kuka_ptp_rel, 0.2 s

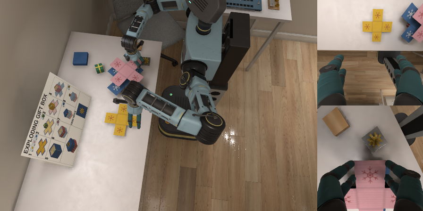R joints 65 18 -80 100 69 -102 -68, 391 -24 876, -6 -10 -99, -84 54 -1, 65, tips 19 -41 131, 19 40 131, -19 40 131, -19 -40 131. L joints 36 121 -20 129 -59 88 -66, 305 377 1097, 0 0 -100, 0 -100 0, 112, tips 19 66 131, 19 -66 131, -19 -66 131, -19 66 131. Torso joints 700. Base. Camera 185 734 2118, 2 -37 -93, -99 -12 2

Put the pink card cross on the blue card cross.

R: PTP_REL {A1 -0.20, A2 -3.82, A3 -0.67, A4 -4.18, A5 -0.53, A6 -0.02, A7 1.05}
R: GRIP(50.9)
L: PTP_REL {A1 -0.01, A2 0.01, A3 0.08, A4 0.05, A5 0.03, A6 0.01, A7 0.07}
